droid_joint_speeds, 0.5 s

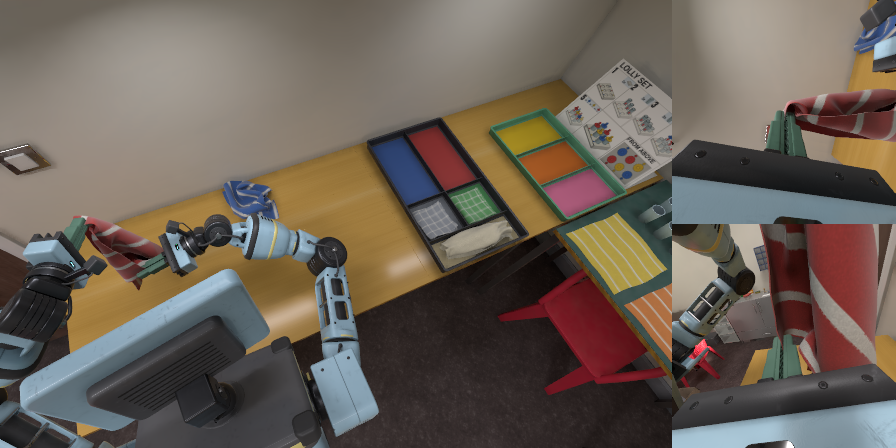R joints 118 21 -64 92 -50 43 -41, 508 109 1102, -13 98 -14, 99 13 0, 2. L joints 153 37 -62 105 -115 85 -37, 553 139 1298, 92 -24 -31, -30 8 -95, 2. Torso joints 296. Base. Camera 59 -185 1943, 41 -22 -89, -40 -92 4

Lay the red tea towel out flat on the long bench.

[0.17, 0.11, -0.08, 0.04, -0.13, 0.01, 0.11, 1.00, 0.00, 0.00, -0.02, -0.07, 0.07, 0.08, -0.03, 1.00, 0.000, 0.000, 0.000, 0.000]
